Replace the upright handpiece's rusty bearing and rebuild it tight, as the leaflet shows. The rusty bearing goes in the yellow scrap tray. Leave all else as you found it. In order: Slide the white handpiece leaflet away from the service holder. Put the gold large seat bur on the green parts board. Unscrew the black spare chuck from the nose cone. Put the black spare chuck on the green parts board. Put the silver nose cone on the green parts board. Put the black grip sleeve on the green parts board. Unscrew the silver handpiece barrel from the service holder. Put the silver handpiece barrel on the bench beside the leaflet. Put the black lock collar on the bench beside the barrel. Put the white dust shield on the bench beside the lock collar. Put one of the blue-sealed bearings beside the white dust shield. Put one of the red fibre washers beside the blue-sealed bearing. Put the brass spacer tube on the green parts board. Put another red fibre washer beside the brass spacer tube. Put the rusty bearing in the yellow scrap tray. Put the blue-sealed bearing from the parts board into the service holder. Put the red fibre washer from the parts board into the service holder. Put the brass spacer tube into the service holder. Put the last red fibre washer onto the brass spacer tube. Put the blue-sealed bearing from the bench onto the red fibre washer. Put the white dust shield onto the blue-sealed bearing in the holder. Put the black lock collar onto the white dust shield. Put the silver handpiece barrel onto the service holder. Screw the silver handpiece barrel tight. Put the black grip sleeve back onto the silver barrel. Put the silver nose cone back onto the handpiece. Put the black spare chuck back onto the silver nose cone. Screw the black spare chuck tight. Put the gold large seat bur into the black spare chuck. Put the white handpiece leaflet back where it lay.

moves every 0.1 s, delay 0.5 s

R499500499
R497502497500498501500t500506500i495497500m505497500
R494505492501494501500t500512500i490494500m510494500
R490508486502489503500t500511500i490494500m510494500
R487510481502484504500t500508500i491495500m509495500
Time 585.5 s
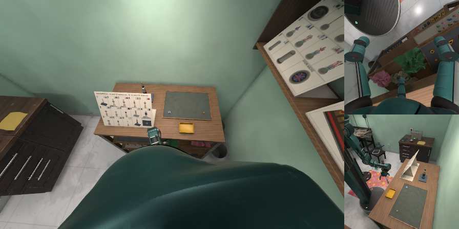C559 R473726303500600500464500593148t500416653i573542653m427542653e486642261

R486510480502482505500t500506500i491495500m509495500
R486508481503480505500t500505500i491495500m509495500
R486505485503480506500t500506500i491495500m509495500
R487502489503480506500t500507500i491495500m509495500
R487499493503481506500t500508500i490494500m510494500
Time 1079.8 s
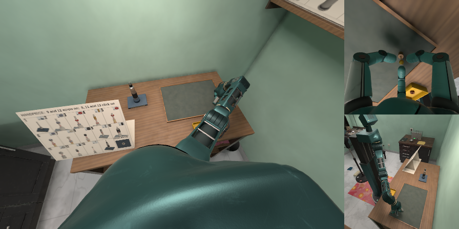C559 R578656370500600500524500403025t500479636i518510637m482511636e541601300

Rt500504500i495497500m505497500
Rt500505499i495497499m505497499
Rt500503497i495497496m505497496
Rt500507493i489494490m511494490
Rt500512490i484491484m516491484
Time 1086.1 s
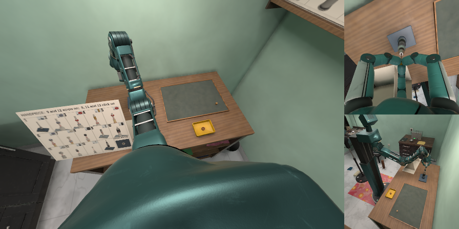C559 R436611378500600509579506438004t500489635i508505635m491505635e467597314

R501503499
R501507499
R501508499
R500509499
hold
Ri487491490m514491489
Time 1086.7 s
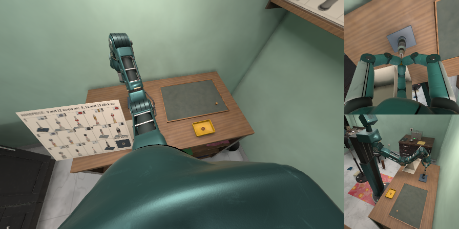C559 R436612378500600509579506438004t500489635i508505635m491505635e467598314

R501508500
hold
R501507499
R501502499
R501496500
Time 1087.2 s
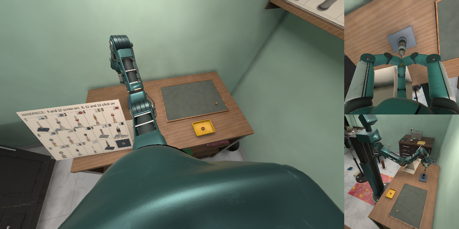C559 R435613379499600510579507438003t500490634i508505634m491505634e467599314

R501491500
R500488499
R501491498
R501496498
hold
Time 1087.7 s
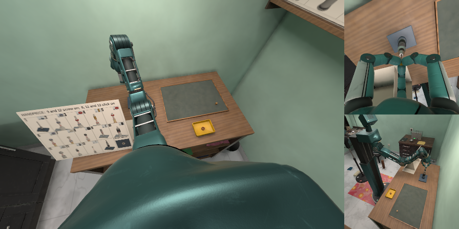C559 R436612378500600509579506438004t500489635i508505635m491505635e467598314

hold
R500501499499500500500
R500502499497500500500
R500503499496500501500
R501503499496500501500
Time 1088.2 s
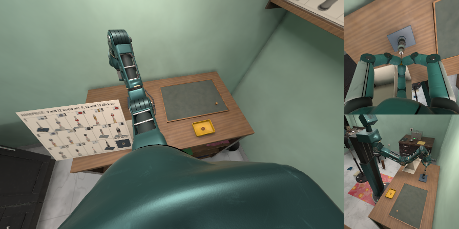C559 R436609378500600509579506438004t500489635i508505635m491505635e467596315

R501503499496500501500
R500503499496500501500
R500504499497500501500t500511492i487491489
R500505499i487491489
R500506499i487491489
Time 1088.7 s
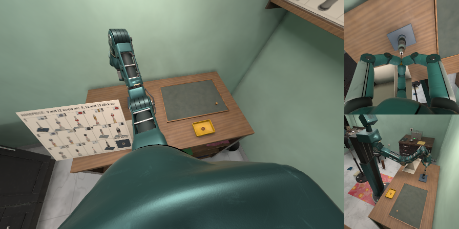C559 R436610378499600504579503438004t500489635i508505635m491505635e468594316

R500505499i487491489
R500503499i487491489
Ri487491489
Ri487491489
Ri487491489m514491489
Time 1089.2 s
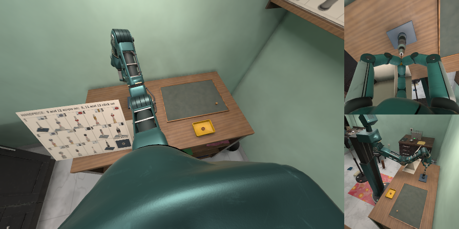C559 R436612378498600499579501438004t500489635i508505635m491505635e468594316

R501500498i487491489m514491489
R501503498i487491489m514491488
R501506499i487491489m514491488
R500507499i487491489m514491488
R500505499i487491489m514491488
R500504499i487491489m514491488
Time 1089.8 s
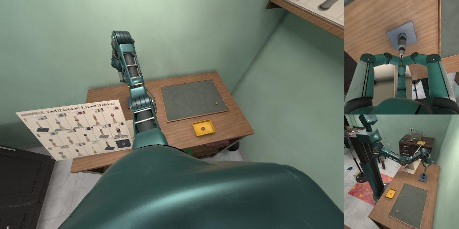C559 R436613378498600500579501438004t500489635i508505635m491505635e468594316

R501504499i487491489m514491488
R501504499i487491489m514491489
Ri487491489m514491489
Ri487491490m514491489
Ri487491490m514491489
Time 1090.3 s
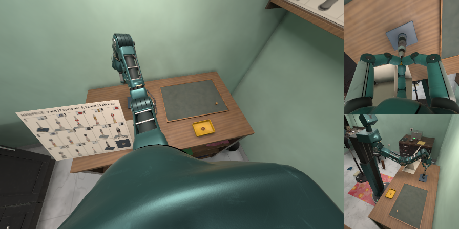C559 R436615378498600500579502438003t500489635i508505635m491505635e469596316

Ri487491490m514491489
R501501499i487491490m514491489
R501499499i487491490m514491489
R501499499i487491489m514491489
Ri487490489m514491489
Ri487490489m514491488
Ri487490489m514491488
Ri487490489m514491488
Ri487490489m514491488
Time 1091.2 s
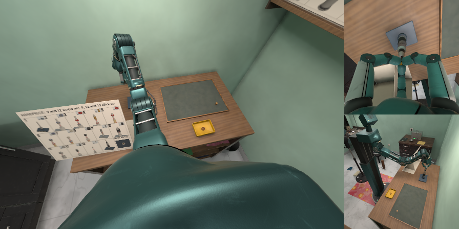C559 R436615378498600499579501438004t500489635i508505635m491505635e469596316

Ri487490489m514491488
Ri487490489m514491488
Ri487490489m514491488
Ri487490489m514491488
Ri487490489m514491488
Ri487490489m514491488
Rt500506496i493495495m507495495
Rt500500499i499500500m501500500
Rt500499500i501500500m499500500
Rt500499500i501501500m499501500
R501500499t500499499i501501499m499501499
Rt500498499i502501499m498501499
Rt500491500i509505500m492504500
Rt500491501i508505501
Rt500495501
Rm498501501
R500496499
R500490499
R500482498
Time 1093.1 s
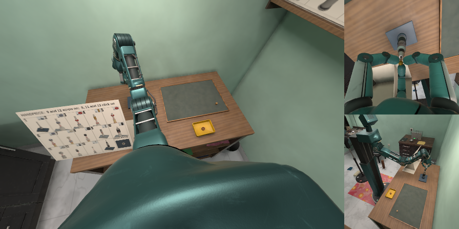C559 R436615378498600499579501438019t500481635i514508635m485509635e469596316

R500477498i500500501
R500477498
R501482499
R501489499
hold
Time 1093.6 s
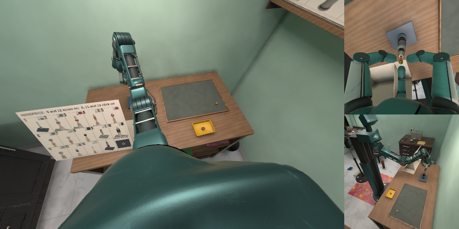C559 R436613378498600500579501438026t500479636i518511636m482511637e468593316

hold
hold
hold
hold
R500497499
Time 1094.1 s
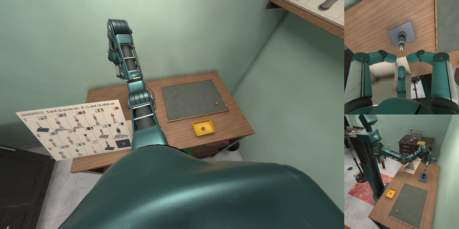C559 R436604378498600499579501438026t500479636i518511637m482511637e468588319

R500493499e500492500
R500487499e500486500
R501482498e500481500
R501478498e500478501
R501473499e500474502
R500473499e500474502
R500476499e500476501
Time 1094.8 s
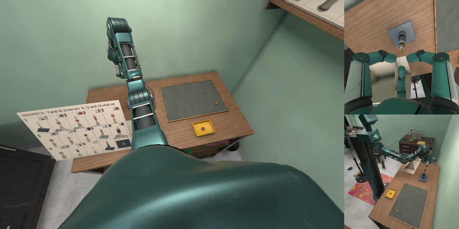C559 R436604378498600499579501438026t500479636i518511637m482511637e468588318

R500479498e500478500
R501479498e500478500
R501480498e500479500
R501481499e500479500
R500479499e500478500
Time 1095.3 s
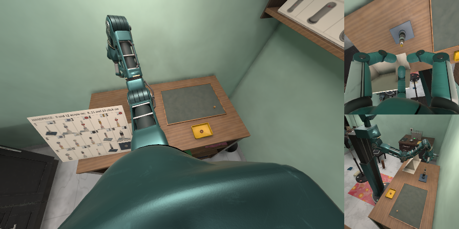C559 R436602378498600500579501438026t500479636i518511637m482511637e467587319

R500477499e500476501
R500477499e500477501
R501481498e500480500
R501481498e500480500
R501480499e500479500
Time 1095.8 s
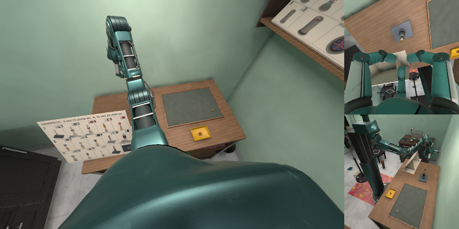C559 R436602378498600499579501438026t500479636i518511637m482511637e468587319

R500478499e500478501
R500482499e500480500
R500481498e500479500
R501479498e500478500
R501477498e500477501
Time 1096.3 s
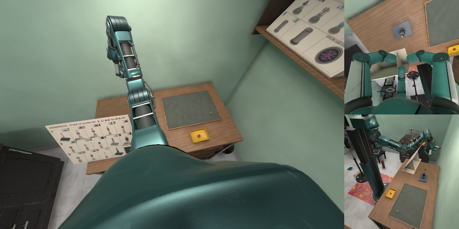C559 R436602378498600500579501438026t500479636i518511637m482511637e468587319

R501479499e500478500
R500479499e500477500
R500480499e500477500
R500483498e500480499
R501488498e500486499
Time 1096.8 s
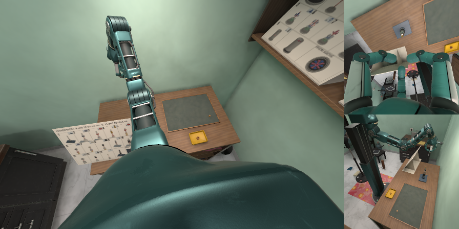C559 R436602378498600499579501438026t500479636i518511637m482511637e468587319

R501493499
hold
hold
hold
R500499498
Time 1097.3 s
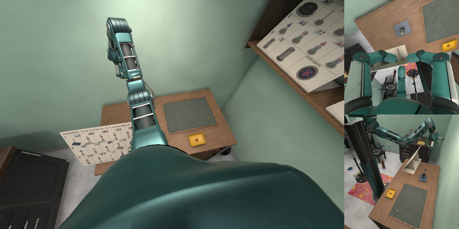C559 R436604378498600499579501438026t500479636i518511637m482511637e468589318

hold
R500500499501499499500
R501501501503496498500
R501502504506491496500
R500503506508488493500
R500503508509486492500
